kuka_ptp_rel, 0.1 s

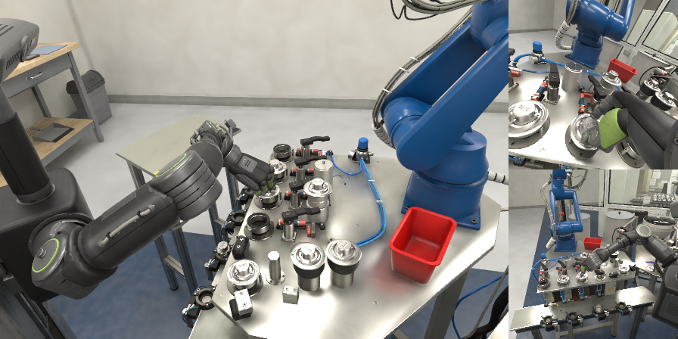R joints 120 19 64 97 -103 -86 143, 549 -14 227, 31 17 -94, 48 -88 0, 14, tips 16 28 113, 19 68 113, 7 49 64, -12 46 59, -25 44 53. Torso joints 717. Camera 170 -698 808, 37 74 -56, 86 -50 -9

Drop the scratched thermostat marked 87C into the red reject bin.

PTP_REL {A1 1.15, A2 0.17, A3 0.98, A4 -0.67, A5 1.13, A6 -0.98, A7 -1.52}
GRIP(0.3)
